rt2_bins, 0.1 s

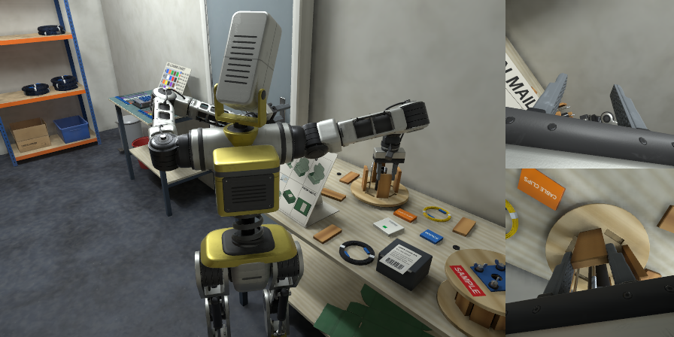R 254 -598 922, 0 -2 -100, 26 97 -2, 45. L 406 -204 1170, 50 -86 0, -49 -29 82, 62. Base. Camera -932 86 1620, 88 -11 -46, -13 -99 -2

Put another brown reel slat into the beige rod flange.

0 128 128 127 128 128 128 173 128 128 128 128 128 128 110 128 128 128
